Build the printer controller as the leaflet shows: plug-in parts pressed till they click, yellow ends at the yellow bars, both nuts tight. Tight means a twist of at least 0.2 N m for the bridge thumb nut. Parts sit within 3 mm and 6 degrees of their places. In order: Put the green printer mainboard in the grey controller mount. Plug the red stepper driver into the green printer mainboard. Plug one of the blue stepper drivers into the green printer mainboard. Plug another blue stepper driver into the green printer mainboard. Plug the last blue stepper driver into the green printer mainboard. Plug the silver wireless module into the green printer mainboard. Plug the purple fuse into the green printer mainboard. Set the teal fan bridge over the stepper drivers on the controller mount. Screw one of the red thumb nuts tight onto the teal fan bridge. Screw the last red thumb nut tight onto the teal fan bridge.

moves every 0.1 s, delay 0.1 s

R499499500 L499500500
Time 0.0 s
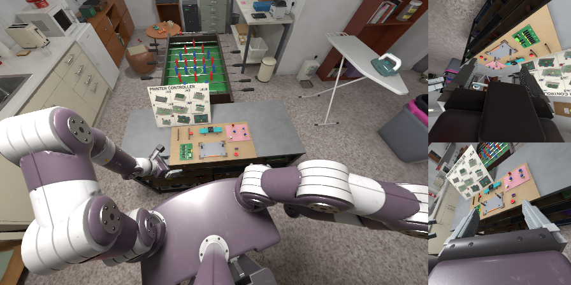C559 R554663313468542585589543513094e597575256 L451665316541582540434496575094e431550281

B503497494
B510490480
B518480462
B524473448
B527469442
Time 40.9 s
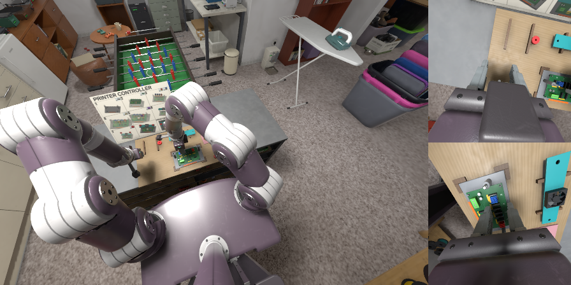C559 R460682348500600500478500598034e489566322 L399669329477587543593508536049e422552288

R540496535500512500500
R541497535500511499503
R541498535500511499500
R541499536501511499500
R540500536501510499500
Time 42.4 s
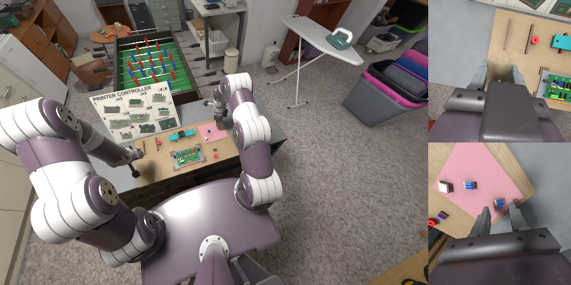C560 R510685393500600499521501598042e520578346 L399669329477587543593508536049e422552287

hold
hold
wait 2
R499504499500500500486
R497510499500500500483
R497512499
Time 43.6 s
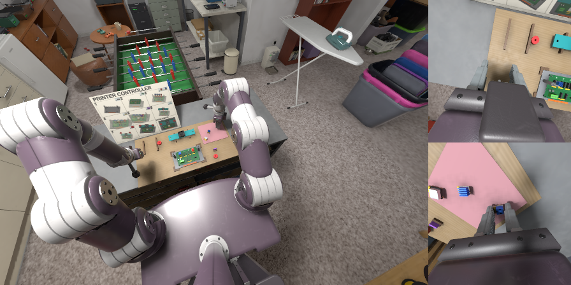C560 R509692394500600500521500598025e519583348 L399669329477587543593508536049e422552287

hold
R501499499500500500475
hold
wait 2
R500498499
R500496499
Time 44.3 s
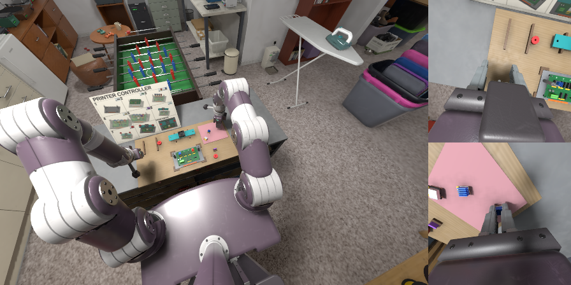C560 R509692394500600500521500598014e519583348 L399669329477587542593508536049e422552287

R500493499
R500489499
R501487499
R501488499
R500491499
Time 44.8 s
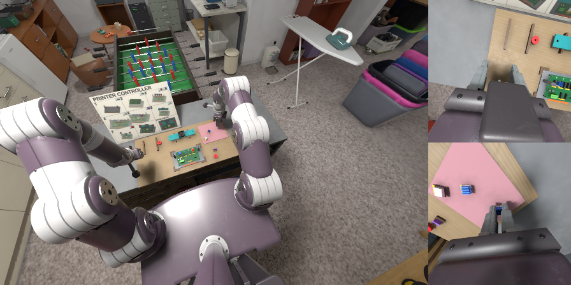C559 R509687394500600500521500598014e519580347 L399669329477587543593508536049e422552287

hold
R500498499
hold
hold
R496494494500496500500
R489489487500493500500
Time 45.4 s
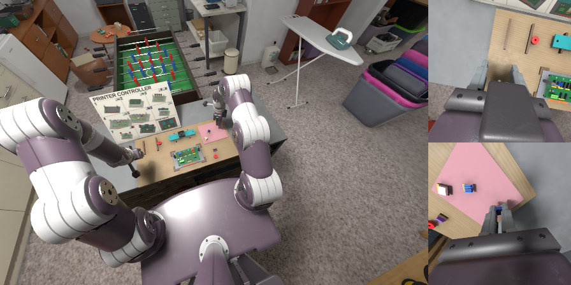C560 R509686394500600500521500598014e519579346 L399669329477587542593508536049e422552287

R479489478500490500500
R470490470500488500500
R465492464500487500500
R463494461499487500500
R463495461499488500500
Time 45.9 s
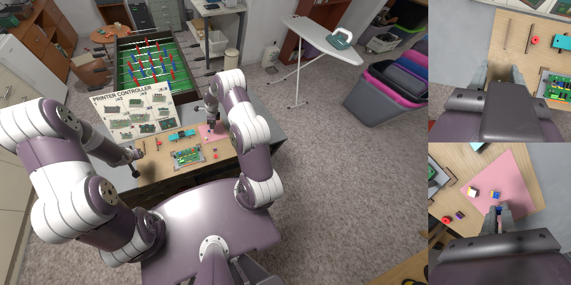C559 R497681382500600501502499600014e511570339 L399669329476587542593508536049e422552287

R463497461499489501500e474489483 Le500500500
R462498460499489501500
R462499460500489501500
R462501460500489500500
R463503461499489500500
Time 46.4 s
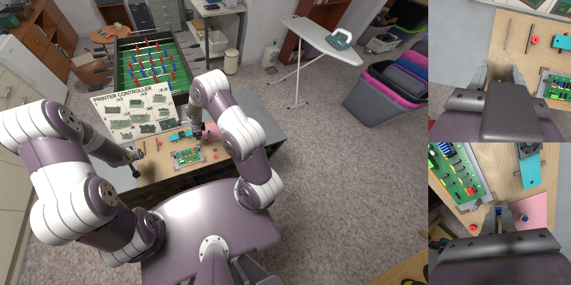C559 R474681359500600501479499598014e495565326 L399670329476587542593508536049e422553287

R465505463499491501500
R469508468499493501500
R480510478
R490511487
R496508494
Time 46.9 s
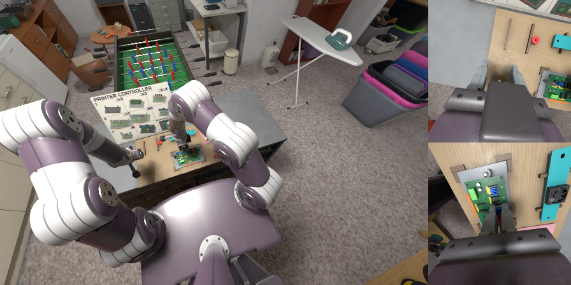C559 R459685344501600500466500594014e485569320 L399670329477587543593508536049e422553288

hold
R501500499
hold
hold
hold
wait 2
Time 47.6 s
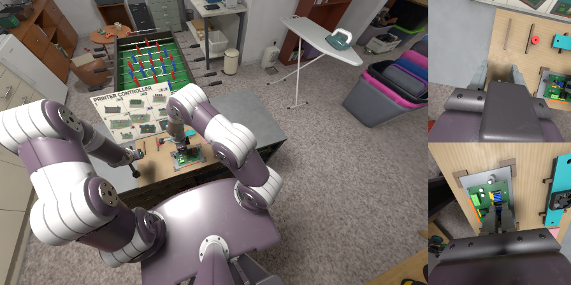C559 R458687343500600500467500594014e484569319 L399670329477587543593508536049e422553288

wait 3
R500501499
R500502499
R501503499
R501503500
R501504500
R501504499
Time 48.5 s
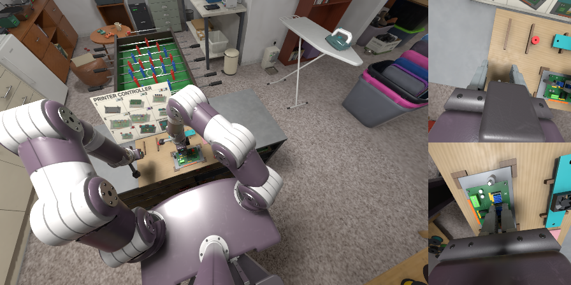C559 R458688343500600500467500594014e484571320 L399670329477587543593508536049e422553288

R501506499
R501506499
R501506499
hold
hold
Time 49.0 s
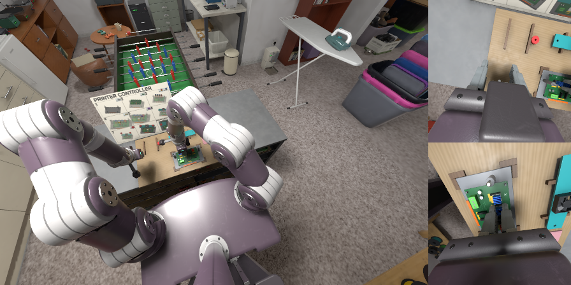C559 R458690343500600500467500594014e483572321 L399670329476587543593508536049e421553288

R501502499
R501498499
R501497499
hold
hold
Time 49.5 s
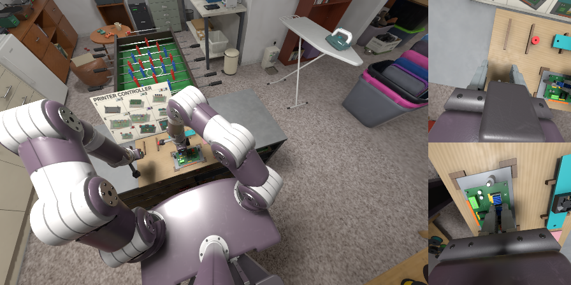C559 R458689343500600500467500594014e484571320 L399670329477587542593508536049e422553287

R501498499
hold
hold
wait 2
R501500499
R501502499
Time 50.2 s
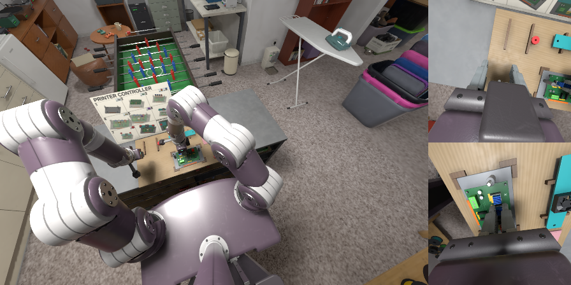C559 R458689343500600500467500594014e484571320 L399670329477587543593508536049e422553287

hold
R501500500500500500514
R501500500500500500508
hold
hold
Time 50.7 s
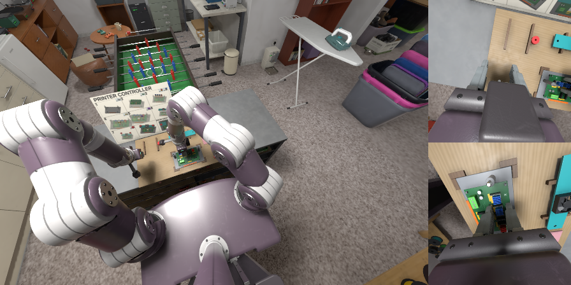C559 R458690343500600500467500594028e483572320 L399670329477587543593508536049e422553288

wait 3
R501499499
hold
hold
R501490500
R503482502500503500509
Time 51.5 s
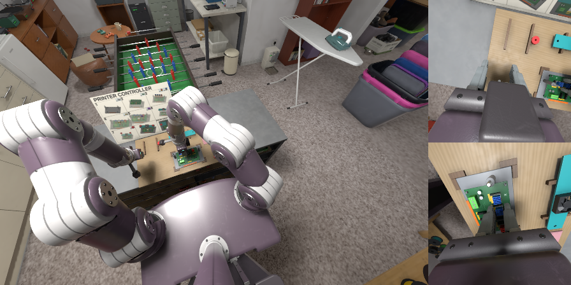C559 R458689343500600500467500594022e484571320 L399670329477587543593508536049e422553288

R513482512500512500500
R524486524500521500505
R531491533500524500500
R534494537500523500505
R535497538500522500500
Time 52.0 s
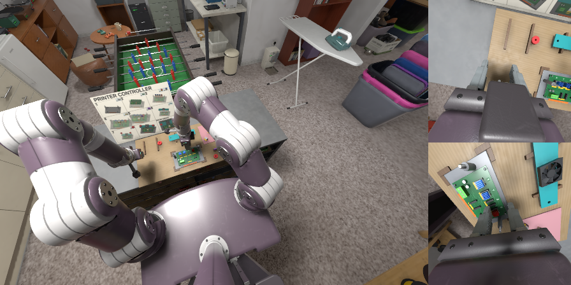C559 R466682352500600500492500600036e491566324 L399670329477587543593508536049e422553288

R536498537500521500500
R536500537501520500500
R535501537501519499500
R533504535500517499500
R529506531501513499504
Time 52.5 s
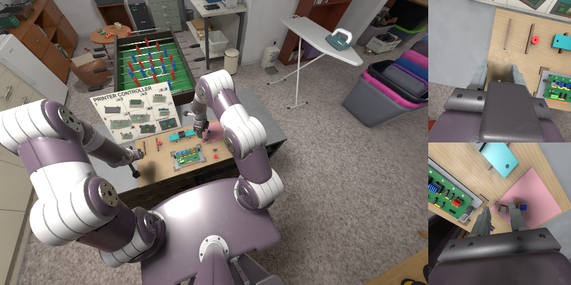C559 R485682372499600499531501595041e504569335 L399670329477587543593508536049e422553287

R520508521501507500500
R511508511
R505506504501500499497
hold
hold
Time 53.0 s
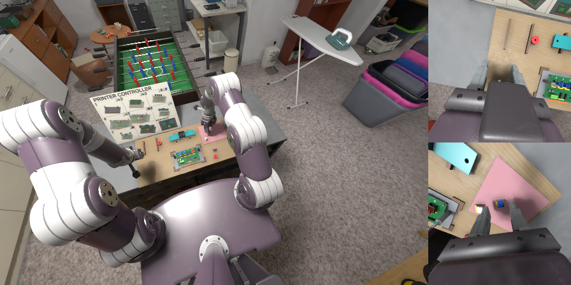C560 R494686382500600500542501591042e509575341 L399670329477587543593508536049e422553287

R500500499
hold
hold
hold
R500504500500500500485
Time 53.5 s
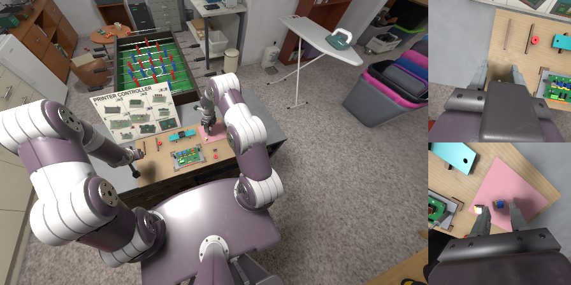C559 R494686382500600500542500591042e509575341 L399670329477587542593508536049e422553287

R500509501500499500483
R500512501
R501512500
R501509499
R500505499
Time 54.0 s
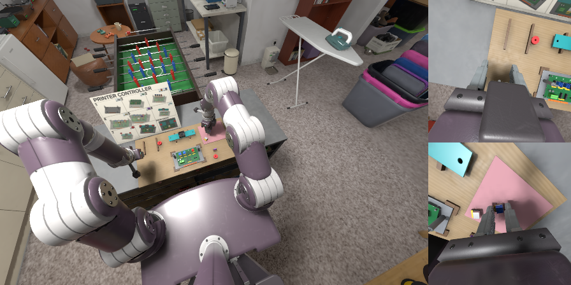C560 R494692383500600500541500591025e509579343 L399670329477587542593508536049e422553287

R500502499
hold
hold
R501499499500500501475
hold
hold
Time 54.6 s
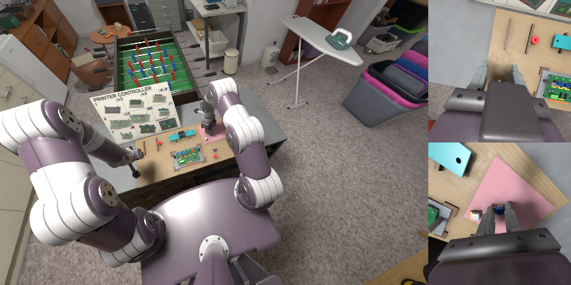C559 R494693383500600500542500591014e509580343 L399670329477587543593508536049e422553287

hold
R500498499
R500495499
R500491499
R501488499
R501487500
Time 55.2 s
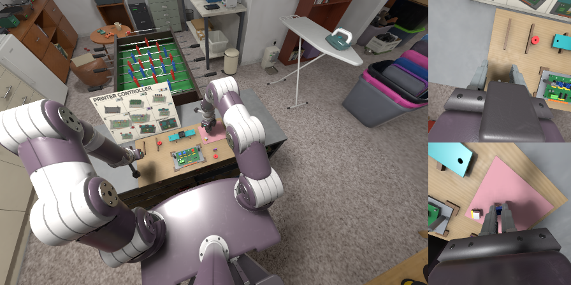C560 R493691383500600500542500591014e509579343 L399670329477587542593508536049e422553287

R500489500
R500493499
hold
hold
hold
